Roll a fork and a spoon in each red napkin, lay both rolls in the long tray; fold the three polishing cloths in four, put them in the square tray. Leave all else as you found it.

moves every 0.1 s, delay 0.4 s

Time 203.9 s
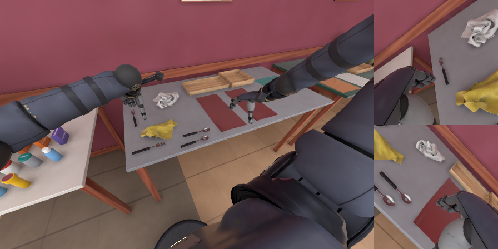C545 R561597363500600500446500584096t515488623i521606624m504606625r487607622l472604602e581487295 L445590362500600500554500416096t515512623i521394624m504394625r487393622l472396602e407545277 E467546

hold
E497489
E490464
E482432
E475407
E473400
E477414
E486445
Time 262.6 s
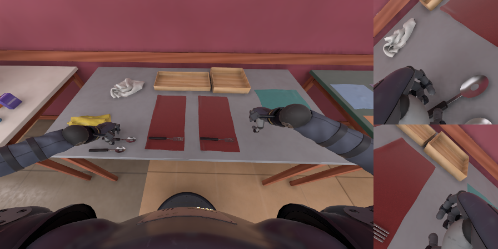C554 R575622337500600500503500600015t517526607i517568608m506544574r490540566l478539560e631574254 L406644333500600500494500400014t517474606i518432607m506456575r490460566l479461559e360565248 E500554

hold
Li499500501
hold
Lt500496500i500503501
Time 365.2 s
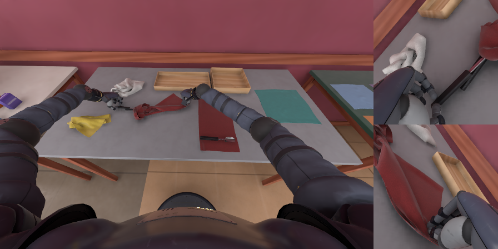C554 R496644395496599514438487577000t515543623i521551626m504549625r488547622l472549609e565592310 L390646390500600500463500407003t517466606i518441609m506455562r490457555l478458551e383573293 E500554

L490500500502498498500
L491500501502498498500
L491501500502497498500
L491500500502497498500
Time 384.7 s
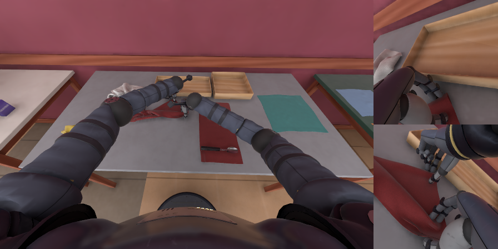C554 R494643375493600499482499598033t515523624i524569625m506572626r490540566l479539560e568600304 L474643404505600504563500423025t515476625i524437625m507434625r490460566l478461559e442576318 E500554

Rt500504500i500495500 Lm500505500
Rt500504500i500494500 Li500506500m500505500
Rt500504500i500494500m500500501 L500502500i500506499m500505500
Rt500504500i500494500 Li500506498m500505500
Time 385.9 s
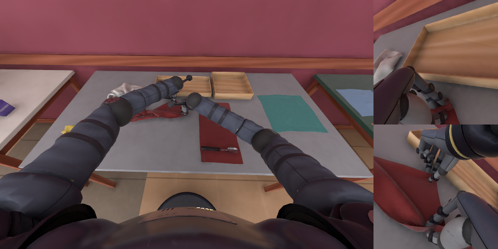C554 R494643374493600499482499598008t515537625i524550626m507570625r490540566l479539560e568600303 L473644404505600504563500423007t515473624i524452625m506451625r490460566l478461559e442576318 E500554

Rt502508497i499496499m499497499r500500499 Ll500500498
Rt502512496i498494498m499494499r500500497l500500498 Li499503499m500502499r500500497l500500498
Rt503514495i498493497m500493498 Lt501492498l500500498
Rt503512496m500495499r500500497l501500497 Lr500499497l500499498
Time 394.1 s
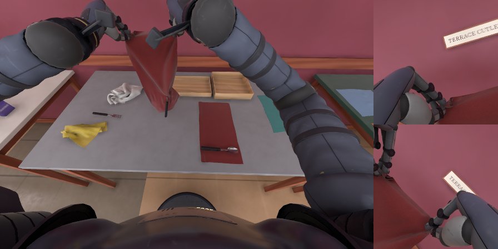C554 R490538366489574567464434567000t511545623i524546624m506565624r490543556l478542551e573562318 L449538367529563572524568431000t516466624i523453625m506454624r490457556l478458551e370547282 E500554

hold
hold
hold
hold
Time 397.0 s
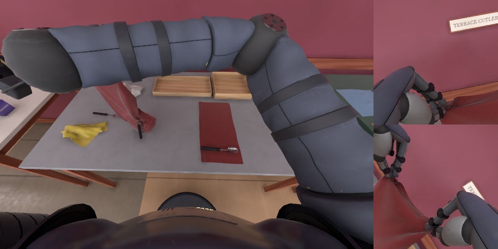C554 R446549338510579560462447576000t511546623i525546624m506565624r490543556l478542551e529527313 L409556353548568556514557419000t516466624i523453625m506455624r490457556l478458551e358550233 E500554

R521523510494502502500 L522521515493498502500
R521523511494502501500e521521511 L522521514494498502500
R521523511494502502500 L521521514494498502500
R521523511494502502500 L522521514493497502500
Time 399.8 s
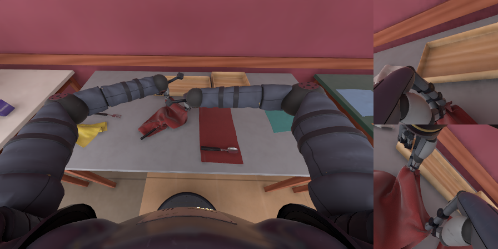C554 R500629369502600508485492599000t511546623i525546624m506565624r490543556l478542551e578563316 L469629395514598512544505410000t515466624i523453625m506455624r490457556l478458551e413569314 E500554

R501507501 L501506501
hold
hold
hold
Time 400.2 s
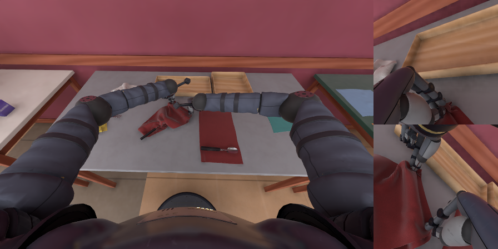C554 R504641372499600503485496599000t511546623i524546624m506565624r490543556l478542551e579569314 L474641399510599507547502412000t515466624i523453624m505455624r490457556l478458551e426575316 E500554

hold
hold
Lt501494498i499502499m501500499r500500501
Lt500502500i501490502m501488502l501502502
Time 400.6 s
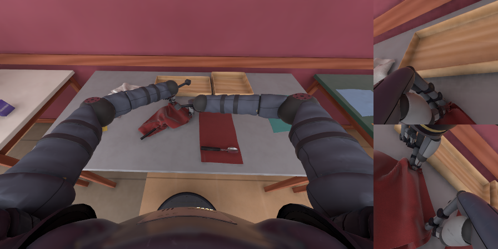C554 R505643373498600503485497599000t511546623i524546624m506565624r490543556l478542551e580570314 L474643399510599507548502412000t515466624i523453624m505455624r490457556l478458551e427575317 E500554

Lt500512500i502478502m501475502r500501505l500501504
Lt499517501i501475501m500473501r500502505l500502505
Lr500501504
Li499491499r500500502l501500502
Lr500500502l501500502
L501500500r500500502
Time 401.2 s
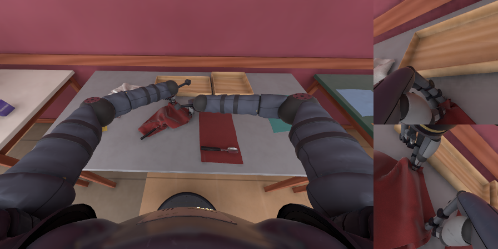C554 R505643373498600503485497599000t511546623i524546624m506565624r490543556l478542551e580570314 L474643399510599507548502412010t515468624i524444626m507443626r490457558l478460553e427575317 E500554

Lr500500502l500500502
Lr500500502l500500502
hold
Lr500501501
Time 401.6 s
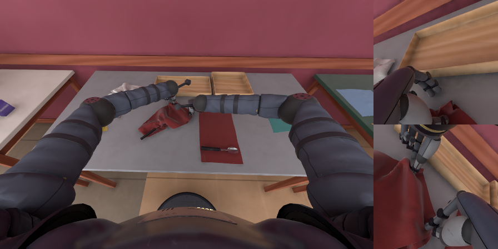C554 R505643373498600503485497599000t511546623i524546624m506565624r490543556l478542551e580570314 L474643400510599507548502412041t515482625i524426625m506425625r490458562l478461557e427575317 E500554

hold
Lr500501501
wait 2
L499490499
L498478498
L496468496
L494466492e483481501
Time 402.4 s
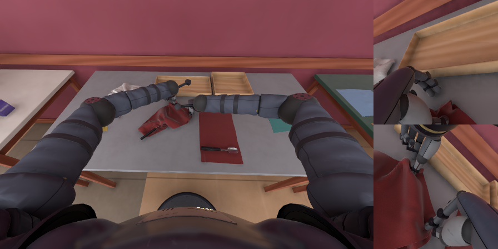C554 R505643373498600503485497599000t511546623i524546624m506565624r490543556l478542551e580570314 L474643400510599507548502412042t515482625i524425625m506425625r490460566l478461560e428575317 E500554

L490474483499499501500
L485485472498497501500
L482493467498496501500
L481497466498496502500
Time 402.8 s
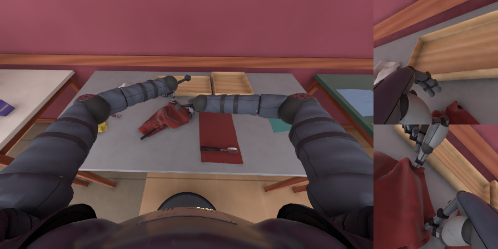C554 R505643373498600503485497599000t511546623i524546624m506565624r490543556l478542551e580570314 L474634398510599508548502412042t515482625i524425625m506425625r490460566l478461560e424572317 E500554

L481500465498497502500e473497489
L481500465498497502500e475497489
L481499465498496502500e476497488
L481499464498496501500e477498487
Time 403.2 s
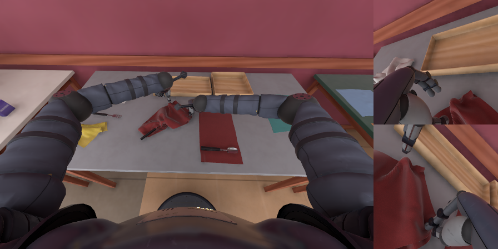C554 R505643373498600503485497599000t511546623i524546624m506565624r490543556l478542551e580570314 L468626388508599507551502414042t515482625i524425625m506425625r490460566l478461560e412568314 E500554

L481499465498496501500e477498486
L481500465497496502500
L482499465497496502500
L482499465498496502500
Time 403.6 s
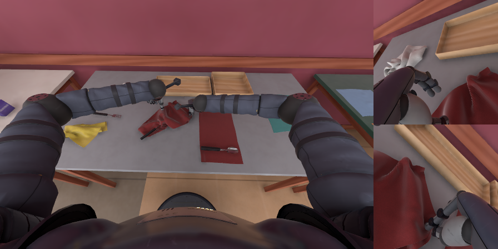C554 R505643373498600503485497599000t511546623i524546624m506565624r490543556l478542551e580570314 L459626372505600505556502417042t515482625i524425625m506425625r490460566l478461560e401566309 E500554

L481500464498497502500
L482500466498497501500e482498484
L486499474498497501500e488496489
L491499483
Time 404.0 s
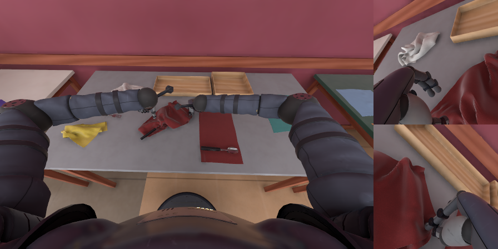C554 R505643373498600503485497599000t511546623i524546624m506565624r490543556l478542551e580570314 L451625357503600503561501420042t515482625i524425625m506425625r490460566l478461560e391566303 E500554

L496500492499499501500
hold
hold
hold
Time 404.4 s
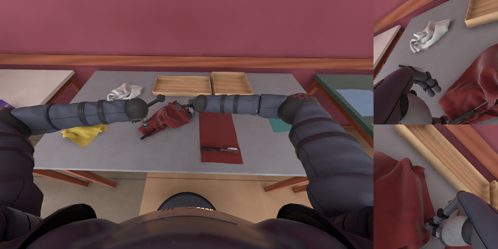C554 R505643373498600503485497599000t511546623i524546624m506565624r490543556l478542551e580570314 L443624343500600501564501423042t515482625i524425625m506425625r490460566l478461560e383565297 E500554

hold
Lt500503500i499495501m500504498
Lt500512501i497485502m499517487
Lt500522500i495478500m499529468
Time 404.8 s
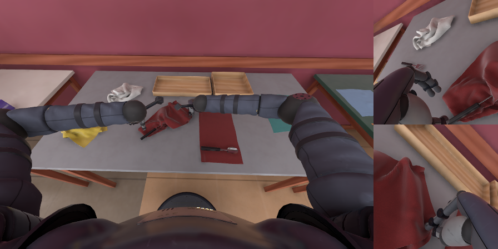C554 R505643373498600503485497599000t511546623i524546624m506565624r490543556l478542551e580570314 L442624340500600500565500424042t515482625i524425625m506425625r490460566l478461560e382565295 E500554

Lt500525498i494477497m500524459
L500500500t500518497i494484496m501512466
Lt501510498m501502486
Lm500501494
Lm500500497
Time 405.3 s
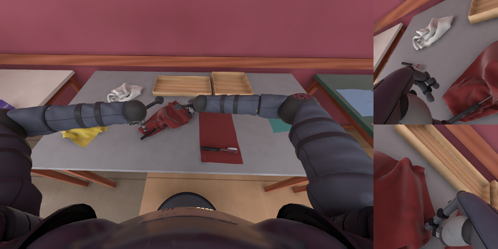C554 R505643373498600503485497599000t511546623i524546624m506565624r490543556l478542551e580570314 L442624340500600500565500424051t514494626i521410627m505445609r490460566l478461560e382565296 E500554

Lt500497501i500502501m500500497
L499503498t500488502i500516502
L498508496500499500500i500518497
L497512495500498500500t500488500i500514495
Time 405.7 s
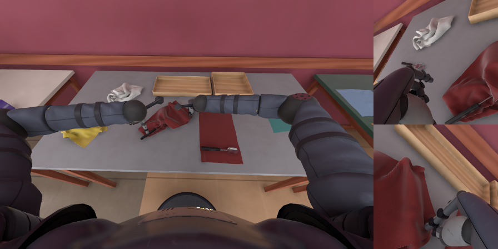C554 R505643373498600503485497599000t511546623i524546624m506565624r490543556l478542551e580570314 L442624340500600500565500424072t515513623i515394623m506457578r490460566l478461560e382565296 E500554

L496516493500497500500t500491496i501512484
L495519492500497500500t499490490i501511486
L495519492500497500500t500488483i501510490
L496515493500497500500t501490486i501509497
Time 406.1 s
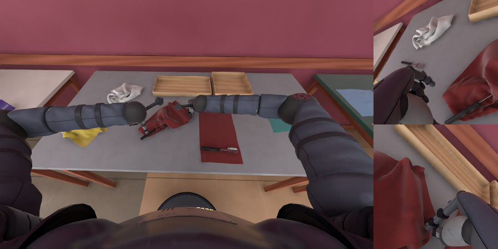C554 R505643373498600503485497599000t511546623i524546624m506565624r490543556l478542551e580570314 L441626340500600500565500424055t516503625i515409625m506457575r490460566l478461560e382566295 E500554

L498510495t501489492i501505500
L499506497t500495499i500501500
Lt500498499i501504499m500500498r500500499l501500499
Lt500499499i500502500m500500499r501500500l501500500
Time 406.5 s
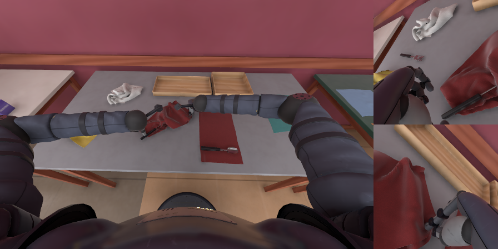C554 R505643373498600503485497599000t511546623i524546624m506565624r490543556l478542551e580570314 L439634336500600500569500427033t516488615i516424608m506457575r490460566l478461560e382570293 E500554

Lt501497499r501500500
Lt501496500m500500501r500500501
L500502500t500498499i500502499r499500500
L499505499t500497499i501504499m500500498r499500497l500500498
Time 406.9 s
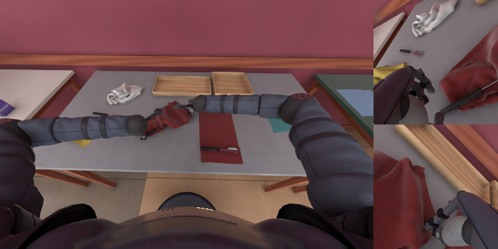C554 R505643373498600503485497599000t511546623i524546624m506565624r490543556l478542551e580570314 L439637335500600500570500428021t516480608i517430607m506456574r490460566l478461559e381572293 E500554

L499509498t500499500i500499500m500500501r499500500l499500500
L499511498m500500501r500500501l500500501e501503500
L499512498e502502501
L499512499
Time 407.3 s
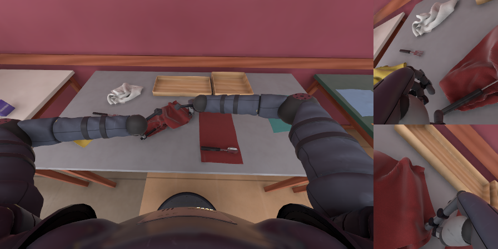C554 R505643373498600503485497599000t511546623i524546624m506565624r490543556l478542551e580570314 L439637335500600500570500428017t517476606i517432608m506457574r490460566l479461560e382572293 E500554

L500513498
L499513498
L499510499
L500507499
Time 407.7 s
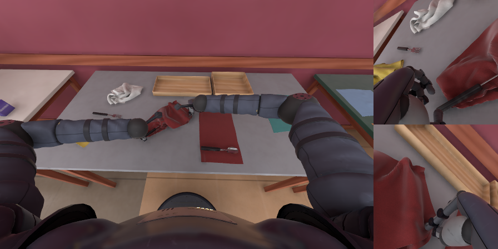C554 R505643373498600503485497599000t511546623i524546624m506565624r490543556l478542551e580570314 L438642334500600500570500428016t517475606i517431607m506457574r490460566l479461560e382573292 E500554

L500504499
hold
hold
Lt500498500i500501500
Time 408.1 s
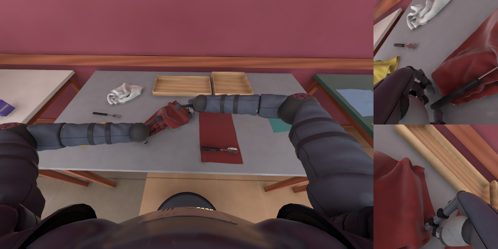C554 R505643373498600503485497599000t511546623i524546624m506565624r490543556l478542551e580570314 L438647334500600500570500428016t517475606i517431607m506457574r490460566l479461560e382575292 E500554

L500501500t500495500i500505500
hold
Li501504501
Li501504501
Lt500499500i500505500
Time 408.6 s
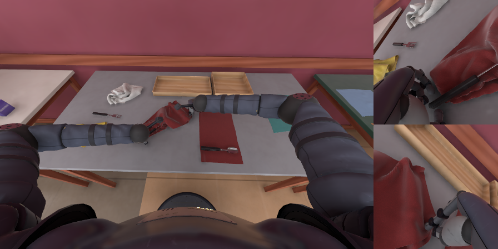C554 R505643373498600503485497599000t511546623i524546624m506565624r490543556l478542551e580570314 L438648334500600500570500428016t517475606i517431607m506457574r490460566l479461560e382576292 E500554

Lt500498500i500505500
Lt500497500i500505500
Lt501496500i501504501
Li501504501
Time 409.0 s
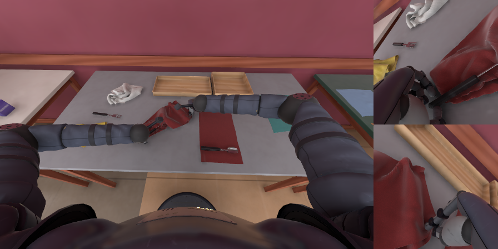C554 R505643373498600503485497599000t511546623i524546624m506565624r490543556l478542551e580570314 L438648334500600500570500428008t517470606i518436608m506457574r490460566l479461560e382576292 E500554

Lt500497500i500505500
Lt500499500i500505500
Lt500500499i500501499m500500499r500500499l500500499
Lt501497497i501503497m500500497r500500497l500500497
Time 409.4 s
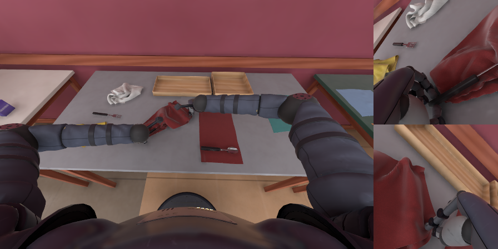C554 R505643373498600503485497599000t511546623i524546624m506565624r490543556l478542551e580570314 L438648334500600500570500428003t517467606i518442608m506457574r490460566l479461560e382576292 E500554

Lt501495497i501504497m500500497l501500497
Lm500500497r500500497
Lt500495498i501505498m500500497r500500497l501499497
Lm500500497
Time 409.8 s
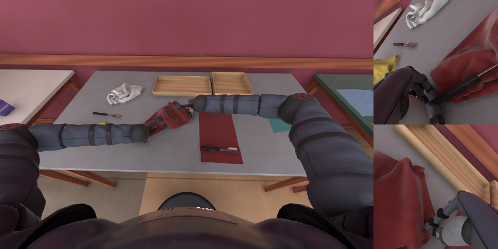C554 R505643373498600503485497599000t511546623i524546624m506565624r490543556l478542551e580570314 L438648334500600500570501428000t517466607i519445608m506457574r490460566l479461560e382576292 E500554

L499500499m500500497r500500497l500500498
R500499502 L497499498t500496499m500500497r500499497l500500498
R500499503 L495497497
R499499504 L493496495m500500497r500499497l500499498
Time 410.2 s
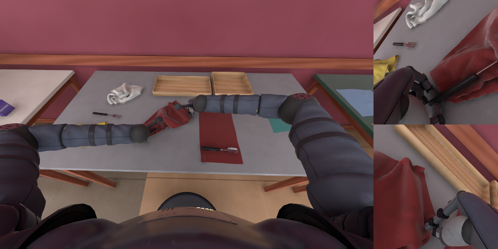C554 R505643373498600503485497599000t511546623i524546624m506565624r490543556l478542551e580570314 L438648334500600500570500428000t518465605i519445607m506457570r490460562l479460556e382576292 E500554

R499499504 L491496494500501500500
R500498505 L489498494500503500500
R500498505 L489499495500504500500m500499498r500499499l500499499
R499499504 L490499494500504499500
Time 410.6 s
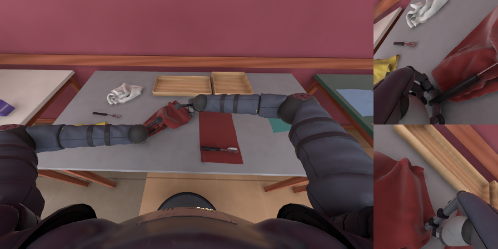C554 R505643373498600503485497599000t511546623i524546624m506565624r490543556l478542551e579570314 L436648333500600500570500428000t518465606i519445608m506456566r490459559l479460553e381575291 E500554

R500499504 L489499494500504500500
R500499505 L489500494500504500500r499499499
R500499505 L489500495500504500500
R500499505 L489500495500504500500
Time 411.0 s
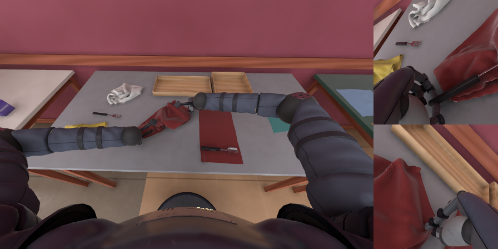C554 R505642376498600503485497599000t511546623i524546624m506565624r490543556l478542551e578570315 L432647330500600500567500426000t518465606i519445608m506456564r490459557l478459552e377573286 E500554

R500498505 L489500494500504500500e491490489
R500498505 L489500494500504500500e490491487
R500499505 L489499494500504500500e491494485
R500499505 L489500494500504500500
